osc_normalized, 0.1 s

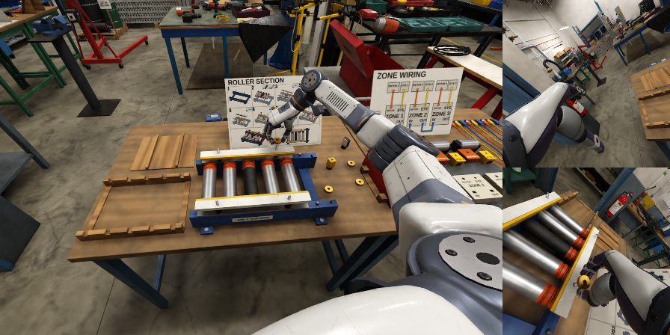R 623 -398 159, 0 0 -100, 37 93 0, 24, tips 15 27 124, 24 66 125, 6 66 125, -10 42 56, -22 42 51. L 441 395 484, 42 0 -91, -91 0 -42, 96, tips 15 12 123, 21 -106 124, 4 -106 125, -13 -107 122, -28 -104 102. Base. Camera 121 -36 656, 61 -31 -72, -45 -89 0

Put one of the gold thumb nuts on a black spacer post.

[-0.005, -0.001, -0.003, 0.000, 0.000, 0.000, 0.83, 0.000, 0.000, 0.000, 0.000, 0.000, 0.000, 0.000, 0.000, 0.000, 0.000, 0.000, 0.000, 0.000, 0.000, 0.000, 0.000, 0.000, 0.000, 0.000, 0.000, 0.000, -1.00, 0.000, 0.000, 0.000, 0.000, 0.000, 0.000, 0.000, 0.000, 0.000, 0.000, 0.000, 0.000, 0.000, 0.000, 0.000, 0.000, 0.000, 0.000]
